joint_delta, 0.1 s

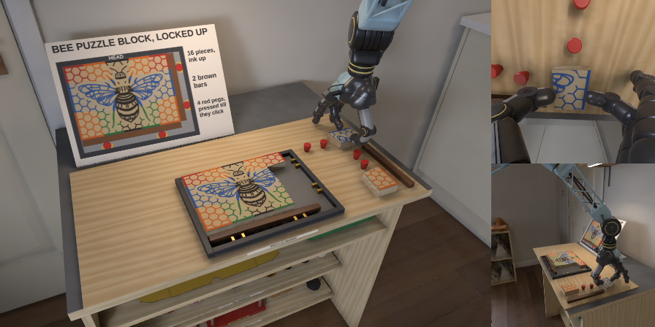R joints 23 55 -15 88 20 38 -30, 700 -405 36, 3 -1 -100, 96 -29 4, 42, tips 0 -38 159, 30 94 176, 0 27 160, -30 95 176. Torso joints 506. Camera 263 371 591, 58 -54 -62, -68 -74 1

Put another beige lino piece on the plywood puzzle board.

R500502500499501499501485t500505499i500500500m500493498r500501499
